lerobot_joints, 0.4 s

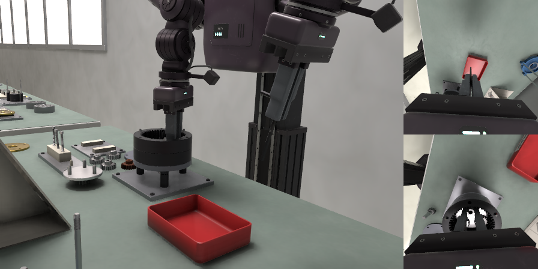R joints 105 -7 -114 91 -64 14 70, 392 99 102, 0 0 -100, 87 49 0, 17. L joints 142 70 -143 91 -80 29 24, 460 428 222, 4 -26 -97, 99 14 0, 5. Torso joints 780. Base. Camera 855 725 293, -64 -74 -22, -76 65 4
{"right_j1.pos": 105.4, "right_j2.pos": -7.3, "right_j3.pos": -113.8, "right_j4.pos": 91.4, "right_j5.pos": -63.5, "right_j6.pos": 14.3, "right_j7.pos": 69.5, "right_grip.pos": 15, "left_j1.pos": 141.6, "left_j2.pos": 70.4, "left_j3.pos": -142.9, "left_j4.pos": 90.8, "left_j5.pos": -80.5, "left_j6.pos": 28.9, "left_j7.pos": 23.9, "left_grip.pos": 4, "t1.pos": 780.2, "forward.pos": 0.0, "left.pos": 0.0, "turn_left.pos": 0.0}

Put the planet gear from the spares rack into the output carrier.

{"right_j1.pos": 104.5, "right_j2.pos": -7.5, "right_j3.pos": -114.5, "right_j4.pos": 91.0, "right_j5.pos": -62.9, "right_j6.pos": 13.5, "right_j7.pos": 69.3, "right_grip.pos": 0, "left_j1.pos": 141.6, "left_j2.pos": 70.4, "left_j3.pos": -142.9, "left_j4.pos": 90.8, "left_j5.pos": -80.5, "left_j6.pos": 28.9, "left_j7.pos": 24.0, "left_grip.pos": 0, "t1.pos": 780.2, "forward.pos": 0.0, "left.pos": 0.0, "turn_left.pos": 0.0}
